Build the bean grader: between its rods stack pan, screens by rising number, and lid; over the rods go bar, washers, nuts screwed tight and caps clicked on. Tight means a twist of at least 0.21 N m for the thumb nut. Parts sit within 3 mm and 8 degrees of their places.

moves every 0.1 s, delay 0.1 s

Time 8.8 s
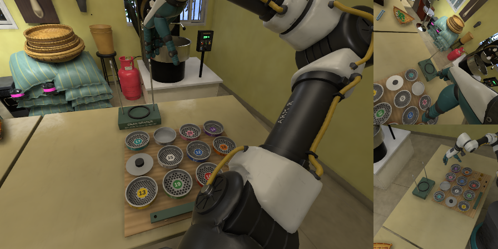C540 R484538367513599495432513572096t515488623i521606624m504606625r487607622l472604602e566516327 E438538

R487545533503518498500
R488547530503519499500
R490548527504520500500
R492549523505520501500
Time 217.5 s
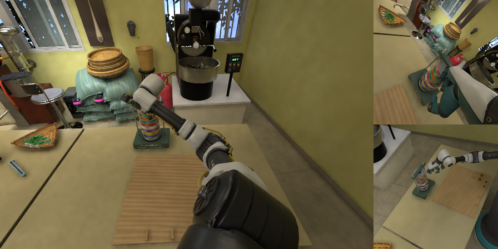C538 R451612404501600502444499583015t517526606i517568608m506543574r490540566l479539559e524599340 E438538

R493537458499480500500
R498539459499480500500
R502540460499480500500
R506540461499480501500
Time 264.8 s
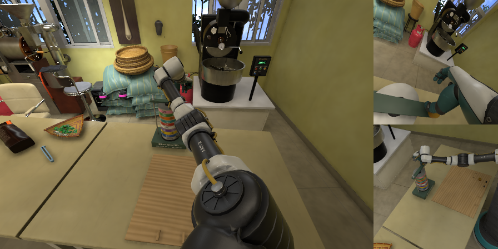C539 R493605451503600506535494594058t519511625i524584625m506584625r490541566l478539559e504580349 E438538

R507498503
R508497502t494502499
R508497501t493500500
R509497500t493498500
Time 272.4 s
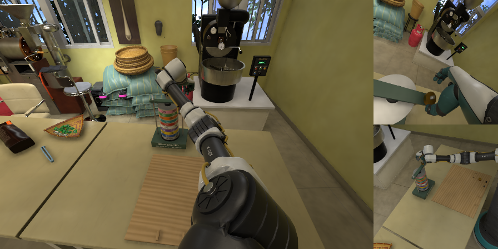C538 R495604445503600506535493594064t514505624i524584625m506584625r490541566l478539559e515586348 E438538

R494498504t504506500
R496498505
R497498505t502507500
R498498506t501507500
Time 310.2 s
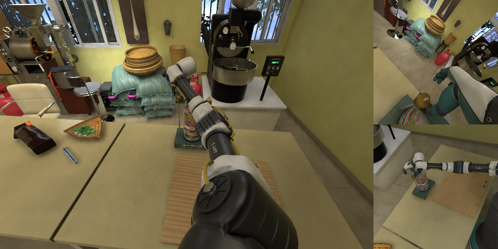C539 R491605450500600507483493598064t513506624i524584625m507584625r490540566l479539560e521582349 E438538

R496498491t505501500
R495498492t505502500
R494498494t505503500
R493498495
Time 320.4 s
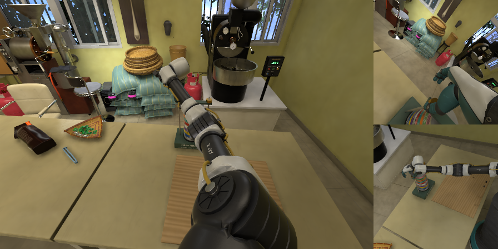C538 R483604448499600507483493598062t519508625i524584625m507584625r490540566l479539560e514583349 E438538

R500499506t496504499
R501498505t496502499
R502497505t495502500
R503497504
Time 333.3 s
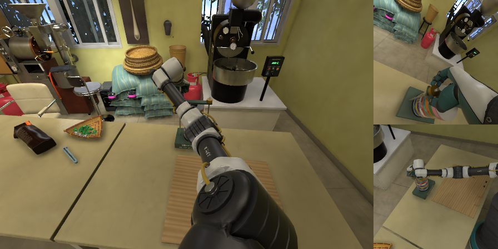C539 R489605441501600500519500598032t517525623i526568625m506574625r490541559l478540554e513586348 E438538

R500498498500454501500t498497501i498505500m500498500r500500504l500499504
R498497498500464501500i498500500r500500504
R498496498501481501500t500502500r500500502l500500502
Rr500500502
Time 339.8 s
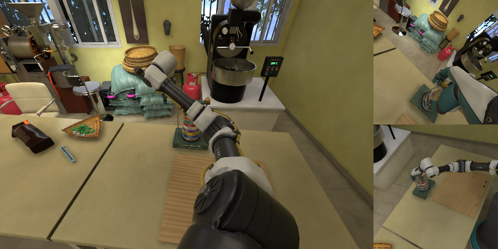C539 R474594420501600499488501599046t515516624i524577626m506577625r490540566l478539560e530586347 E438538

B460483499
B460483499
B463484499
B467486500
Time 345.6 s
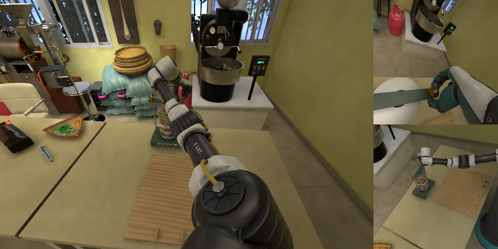C539 R492605442500600499565501576028t515522624i524564625m506564626r490540566l479539560e499580348 E438538

Rt501513498i499496499m500493497r500500497l501500497
Rt501518496i499493497m500490496
R500498497500499500500t501515496i499494498m500492497
R500498497500496500500t500507498i500500499m500497498r500500501l500500501
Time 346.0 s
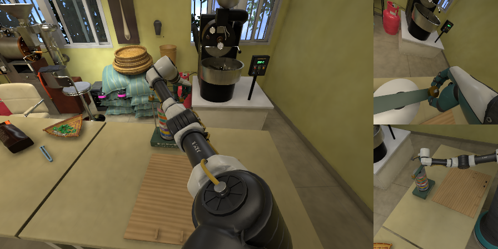C539 R492605442500600499567500575024t515526624i524564625m507565626r490540564l479539558e497580347 E438538

R501498497501487500500t500498500i500506500m500505499r500500502
R502498498501473500500t500494501i500509501m500507500l500500502
R502498498500461500500t499494501i500508501m500507500r500500502
R502497498500455500500t499494500i500505500l500500501
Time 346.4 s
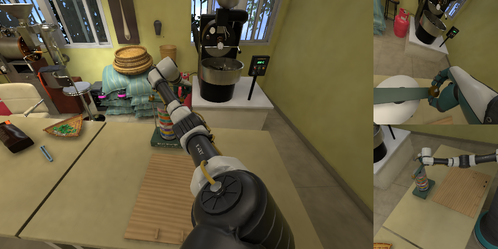C539 R492606442500600500552500585029t516525624i524569625m507569625r490540565l479539559e505584347 E438538

R501497498500454500500t500498500i500501500
R500497498500453500500
R500496497500460501500t500501500m500499500
R500496498500476501500
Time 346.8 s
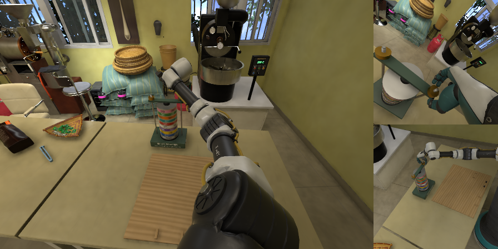C539 R492606441502600500493500600039t515520624i524573626m507574625r490540566l478539559e528583348 E438538

hold
hold
R500498498
hold
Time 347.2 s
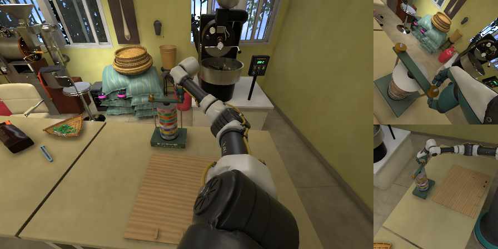C539 R492605441501600500472500596037t515520624i524573626m507573625r490540566l478539559e534579348 E438538

hold
hold
hold
R500498498500501500500t500505500i500494500m500495500
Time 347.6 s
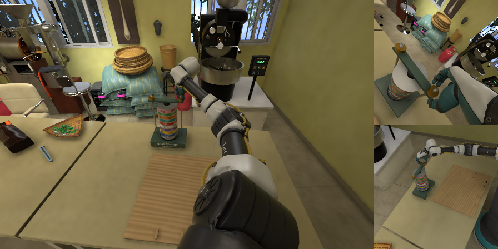C539 R492605441501600500472500596037t515520624i524573626m507573625r490540566l478539559e534579348 E438538

R500498498500502500500
R500499498500504500500i500494500m500495500
R500499498500509500500t500499500i500494500m500495500
R500499498500522500500i500494500m500495500
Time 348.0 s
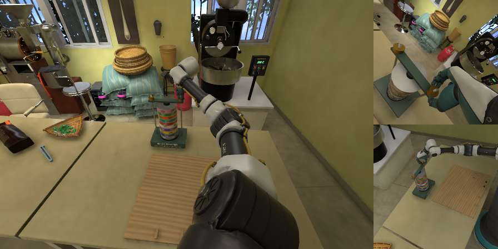C539 R492605441501600500476500597028t515524624i524567626m507567625r490540566l478539559e533580348 E438538

R500499498500535500500i500498499m500495500
R500499498500543500500t500503500i499497499m500499500
R500499497500545500500t501510498i499494498m499496498r500501498l501500498
R500498497500544499500t501517496i498491498m499494497r500500497
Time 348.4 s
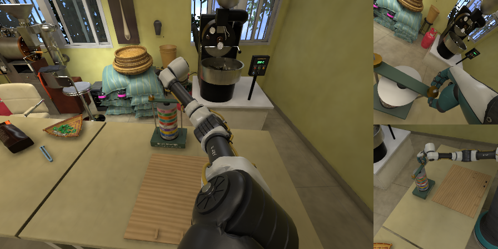C539 R492605442500600500516500599027t515523624i524564625m507565626r490540566l478539559e520585348 E438538

R500498497500542499500t502518495i499491497m499492496l501501497
R500498496500529499500i498491498m500492497r500500497
R500498496i499491497r500500497l501500497
R500498497501503499500t503516496i498490497m500491496r500500497l500500498
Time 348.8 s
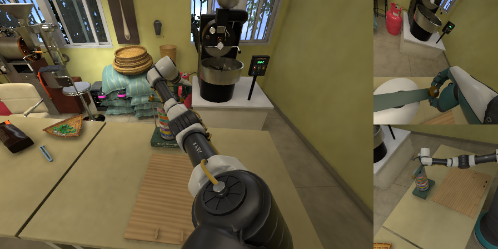C539 R492605442500600499566501575023t514526624i524563626m506565625r490540563l479540556e499581348 E438538

Rr500500497l500500498
Rr500500497l500500498
R500497497500499500500t502510498i499494498m500494498r500500499
R500497497500496500500t500502500i500499500m500499500r500500501l500500501
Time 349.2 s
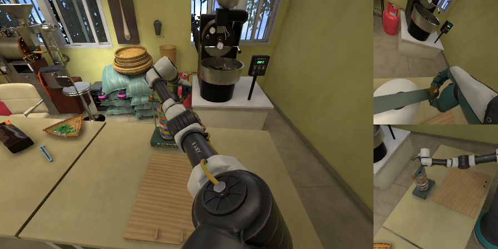C539 R492605442500600500567499575023t514526624i524563625m506565625r490540560l479540554e498580347 E438538

R500498497500488500500t500498500i500502500m500502500
R501498498500474500500t500496500i500504500m500504500
R502498498500461500500t500494500i500509500m500507500r500500502l501500501
R502497498500454500500l501499502
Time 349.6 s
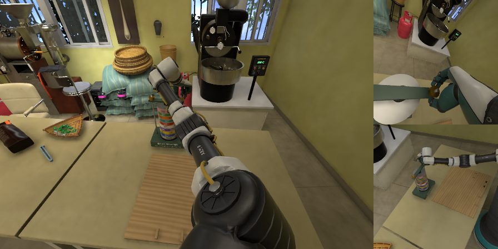C539 R492606442501600500547499588029t514523624i524566625m507568625r490540561l478540555e505584347 E438538

R502497497499453500500t501499500r500501503l500499504
R501497497499454501500i499501500r500501503
R500496498500460501500r500500502l500500502
R499496498501476501500r500500502l500500501
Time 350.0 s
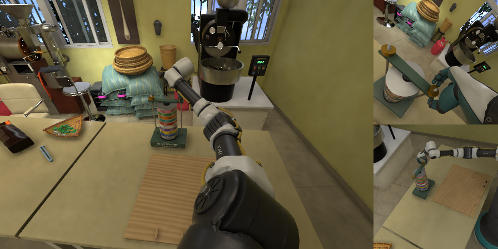C539 R492606441502600500486501599038t515521624i524573626m506573625r490541564l478539559e528583348 E438538

hold
hold
hold
hold
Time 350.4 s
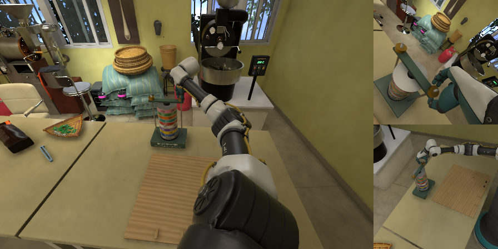C539 R491605441501600501472500596037t515521624i523573626m506573625r490540565l478539559e534579348 E438538

hold
R502498498
hold
R501498498
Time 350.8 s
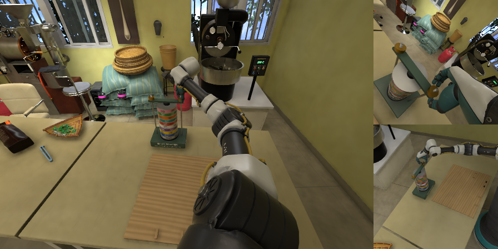C539 R492605441501600501472500596037t515521624i523573626m506573625r490540566l478539559e534579348 E438538

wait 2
Rt500504501i500494500m500495500
R500498498500502500500
R500498498500504500500t500504500i500494500m500495500
R500498498500509500500t500506500i500494500m500494500
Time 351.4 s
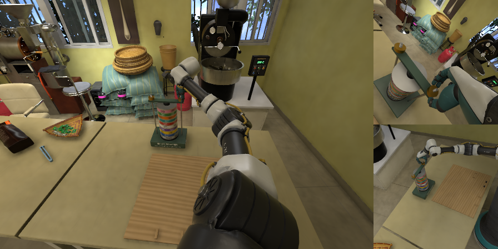C539 R492605441501600500473500596031t515523625i523569626m506570626r490540566l478539559e534579348 E438538

R500499498500522500500t500501500i500494500m500495500
R500499498500536500500i500499500m500494500
R500499498500544500500t501506499i500496499m500498499
R500499498500545500500t502514497i499494498m500496498r500500499l501501499
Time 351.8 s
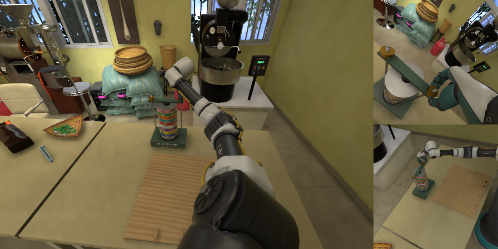C539 R492605442500600500501500600027t514523625i524565626m507565626r490540566l478539559e526584348 E438538

R500499497500544499500t503520495i499490497m499494497r500500497l501501497
R500498497500541499500t504522494m499494497
R499498498500529499500t506521494i498490497r500500497
Rr500500497l500500498
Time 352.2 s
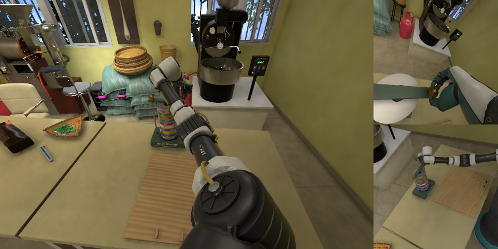C538 R492605442500600500557501582022t512526624i525564626m506562624r490540563l479540557e503583348 E438538

Rt508519495i498489497m500494498l500500498
Rr500500497l500501498
hold
R500498499500499500500t505512497i498493498m500497499l500500499
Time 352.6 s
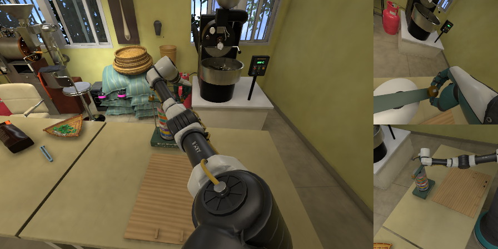C538 R492605442500600499567500575022t511527624i524564626m506563624r490540561l479540555e498580348 E438538

R499498499500496500500t500502500i499499500m500499500r500500501l500499501
R500498499501489500500t500498500i500502500m500502500
R500498499501474500500t500497500i500504500m500504500
R500498498500462500500t501493500i500509500m500509500r500500502l500500501
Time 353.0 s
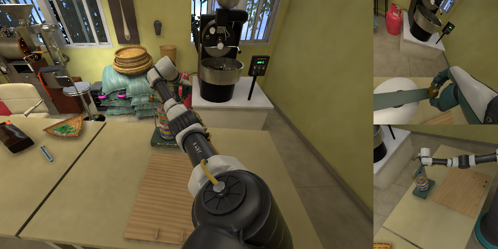C538 R492605442501600500562500578024t511525625i524565626m506563625r491540560l478540555e500581348 E438538

R501498498499456500500t502494499i500508499m500509500l500500502
R501497497500454501500t503497499i500505499r500501503l501499502
R501496497500454501500t503501500r499501503l501499503
R500496497500461501500m501500500r500500502l500500502
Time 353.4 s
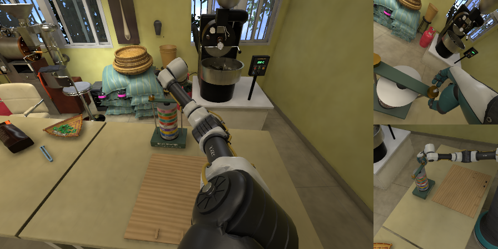C539 R492606442501600500519500598039t512519624i524573626m506572625r491540562l478540556e523585348 E438538

R499496498500478501500r500500502l500500502
R499497498500492501500
Rr500500502
Ri500499500
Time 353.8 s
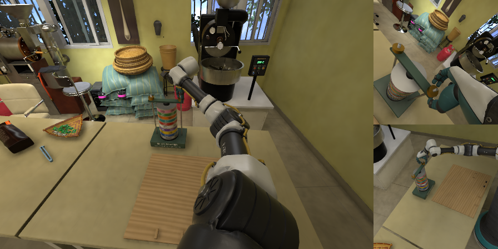C539 R492605441501600500476500597038t515520624i524573625m507573625r490541565l479539559e533580348 E438538

Rt500504500i500497500m500497500
Rt500505500i500496500m500496500
Rt500505500i500496500
R500498498500501500500t500504500i500496500m500496500
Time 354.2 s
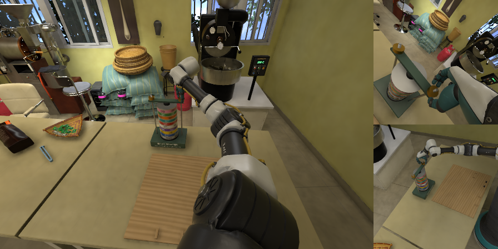C539 R492605441501600500475500597033t515523624i524571625m507571625r490541566l479539559e534579348 E438538

R500499498500502500500t500504500i500496500m500496500
R500499498500502500500t500499500i500496501m500496501
R500499498500503500500i499501500m500496500
R500499498500516500500t500505499i499499500m500499500
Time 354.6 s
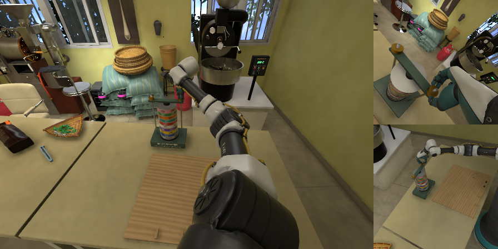C539 R492605441501600500477500597027t515525625i524567625m507567625r490541566l479539559e533580348 E438538

R500499498500532500500t501516496i499494498m499495497r500500498l500501499
R500498498501542500500t502525492i499489497m499491496r500500497l501500497
R499498498501545500500t504529490i498487496m499489495
R499498499500544499500i498488496m500491496r500500497l501501497
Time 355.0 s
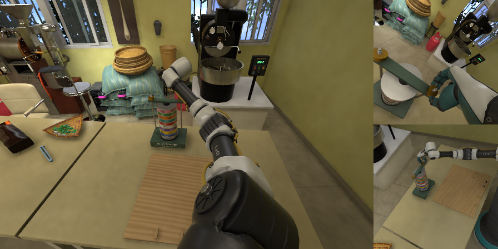C538 R492605442500600500513500599022t513527624i524566625m506563624r490541565l479539558e522585348 E438538

R499498499500543499500t507528490i498487496r500500497l501500497
R499497499500533499500t507529490i498488496
R499497499501516499500t508529490r499500497l500500498
R499497499501505499500m500491497r499500497l500500498
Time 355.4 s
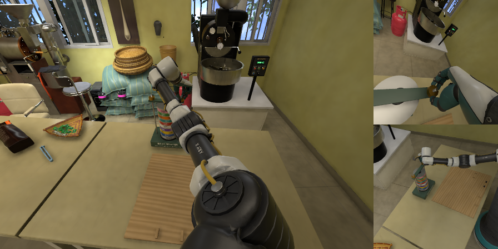C538 R493605442500600499560501580021t511528624i524565625m506563624r491541561l480539555e500581348 E438538

hold
Rt510528490m499490496r500501497l500501498
Rt507520494i499491497m499493497r500501499l500501499
R499498500501497500500t502506499i500497499m500498499r500500501l500500501
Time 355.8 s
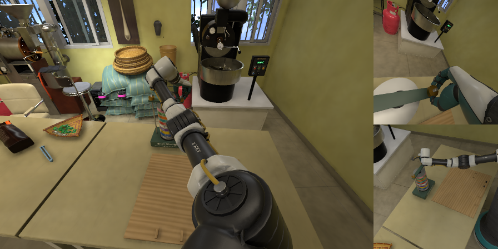C538 R492605442501600499567500575021t511528624i523565625m506563624r490540558l479540552e498580348 E438538

R500498500501491501500t499499500i500501500m501502500
R500498500500477501500t499497500i500503500m501504500
R500498500500464500500t500494499i500505500m500506500
R501498499500456500500t502493500i500508501m500508501r500500502l501499502
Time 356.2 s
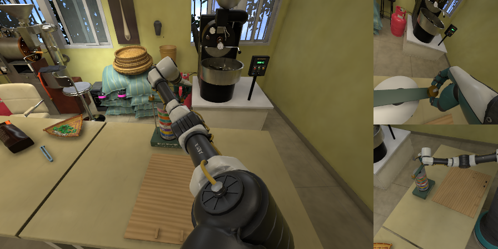C538 R492605442500600500556500583025t511526624i524567625m506565624r490540559l479540553e503583348 E438538

R501497497500455500500t504494500i500504500l501498503
R501495497500455501500t504498501l500500505
R500495497500459501500t502501500m500501500r500500502
R499496497501473501500t501502500r500500502l500501503
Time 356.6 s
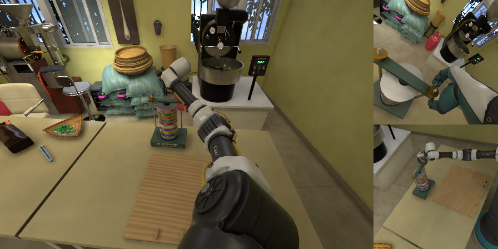C539 R492606441501600499499501600039t514519624i524572625m506573625r490540561l479538556e526584348 E438538

Ri500501500r500500502
Rr500500502
Rr500500502l500500501
Rt500501500r500500503
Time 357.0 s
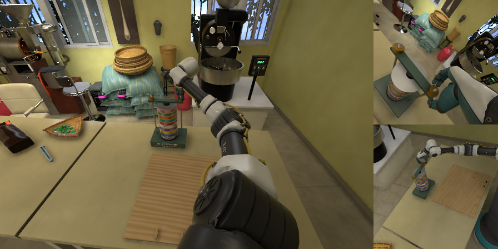C539 R492605441501600500476500597037t515521624i524573625m506573625r490540563l479539559e534580348 E438538

Rt500505500i500496500m500496500r500500502
hold
R501498498500501500500t500504500m500496500
Rt500504500i500497500m500496500
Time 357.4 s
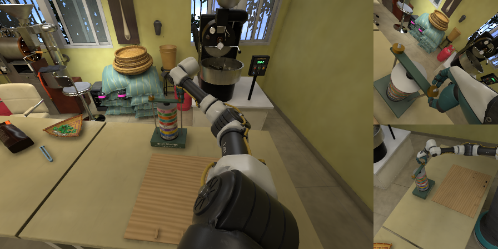C539 R492605441501600500476500597031t515524624i524570625m506570625r490540566l478539560e534579348 E438538

R500498498500502500500t500501500i500497500m500496500
R500498498500502500500t500499500i500497500m500496500
R500498498500513500500i500497500m500496500
R500499498500529500500i500496500m500496500
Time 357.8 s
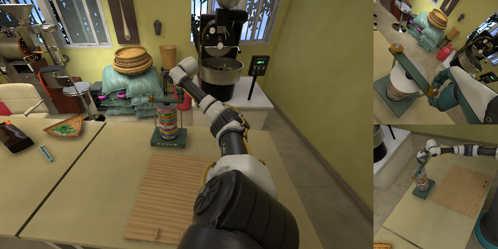C539 R492605442501600500478500598027t515525624i524567625m506566625r490540566l478539560e533580348 E438538

R500499498500541500500i500501500m500496500
R499499498500545500500t501507499i500499500m500498499
R498499497500545499500t503519495i499494498m500494497r500500497l501500498
R498498497500543499500t505529491i498488496m499491495
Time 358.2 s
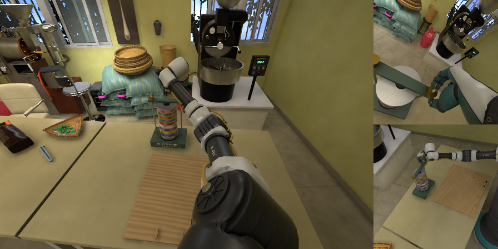C539 R493605442500600500525500597027t513523624i524566625m506562625r490540566l478539560e517585348 E438538

R498498498500534499500t505529490i498488496m499489495r500500497l501500497
R498497498501520499500t506528491i498487496m499488495r500500497l501500497
Rt508527491r500500497
Rr500500497l501500498
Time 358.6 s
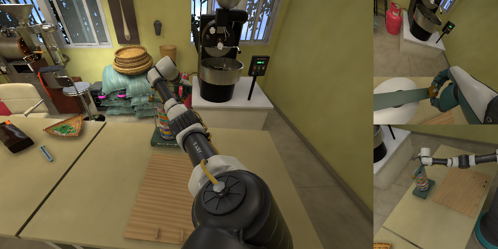C538 R493605442500600499566500575021t510527623i523564625m505562624r490540563l479539557e499580348 E438538

Rr500500497l500500498
Rt510530489i498486495m500487494l500500498
R499497499500502500500t510532488i498484495m500486494r500501497l500500498
R499497499500505500500t510533487m500485493l500501498
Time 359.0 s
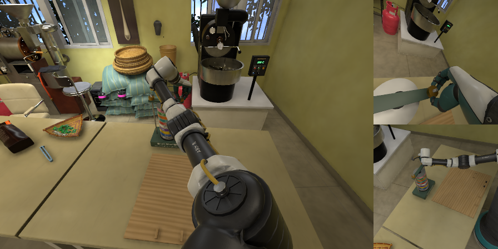C539 R492605441501600500567500574021t510527623i524564625m505561624r490540559l479539554e498580348 E438538

R499497499500507500500t511533487
R499497499501508501500i497485494r499501499l500501499
R499498499501507501500r499501499l500501499
R499498499501507500500
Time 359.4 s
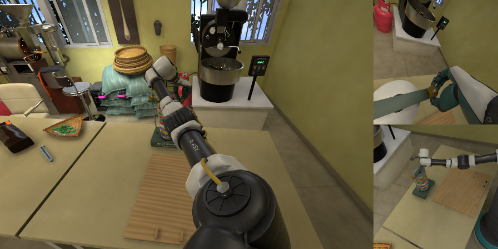C538 R492605442501600499573500568020t510527624i524563625m506561624r490541557l479540552e495577348 E438538

R499497499500505500500
Rt512534487r500502499l500501499
hold
hold
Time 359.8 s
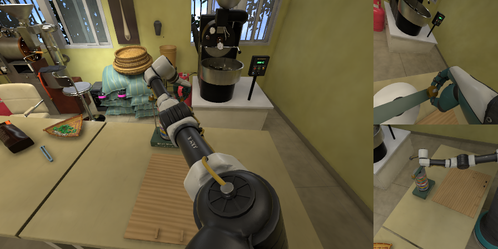C538 R493605442501600499578500563020t510527624i524563625m506561624r490542556l478541551e492573348 E438538

R499497499501497500500t507520494i498491497m500492496r500499500
R499498499501493500500t500502500i500499500m500499500l500499501
R499498500501483501500t500498500i500502500m500502500
R499498500500474501500t500496500i500504500m500504500
